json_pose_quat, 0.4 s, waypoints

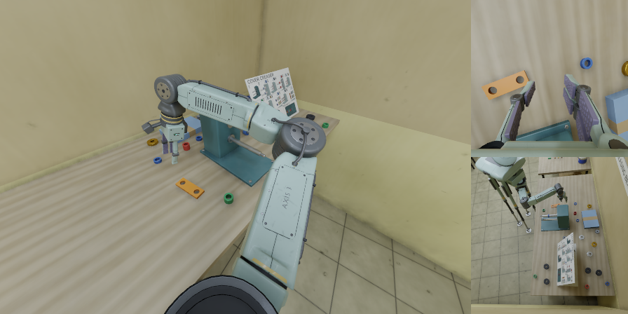R 735 126 106, 6 26 -96, 91 39 16, 52. Base. Head -12 40. Camera 239 -17 478, 75 -15 -64, -20 -98 0
{"arm": {"position": [0.735, 0.126, 0.106], "rotation": [0.046, -0.540, -0.831, -0.125], "gripper": 0.052}, "base": [0.000, 0.000, 0.000], "head": [-0.202, 0.700]}

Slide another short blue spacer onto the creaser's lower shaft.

{"arm": {"position": [0.827, 0.217, 0.060], "rotation": [0.003, -0.467, -0.884, -0.005]}}
